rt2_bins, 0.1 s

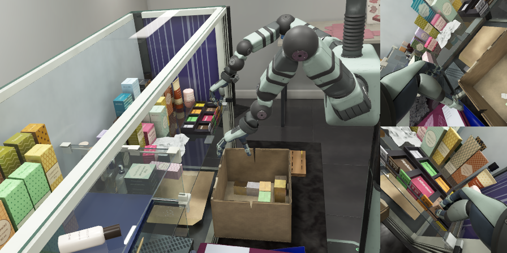R 579 -202 357, -5 13 -99, 99 12 -3, 0, tips 13 32 104, 17 45 106, 3 44 105, -10 39 102. L 437 224 368, 1 1 -100, -100 -1 -1, 81, tips 13 10 103, 18 -89 104, 3 -89 105, -11 -90 102. Base. Camera 221 1354 1093, 27 -84 -46, -96 -25 -11

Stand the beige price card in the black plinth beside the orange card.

0 128 128 128 128 128 128 255 128 128 128 128 128 128 128 128 128 128 128 128 128 128 128 128 128 128 0 128 128 128 128 128 128 128 128 128 128 128 128 128 128 128
